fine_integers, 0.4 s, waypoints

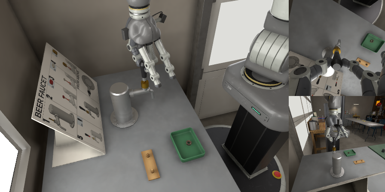R 432 -192 254, 0 0 -100, -23 97 0, 20, tips 0 -23 175, 30 114 166, 0 20 177, -30 113 166. Camera 647 355 678, -25 -67 -70, -91 41 -6
43198,-19224,25400,-3672,31171,-10,2038,0,-2349,17467,3034,11350,16596,0,2019,17669,-3034,11324,16636

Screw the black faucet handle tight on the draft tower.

43205,-19253,25487,8586,30199,0,570,0,880,15851,3034,9981,17455,0,-2637,14832,-3034,10001,17457
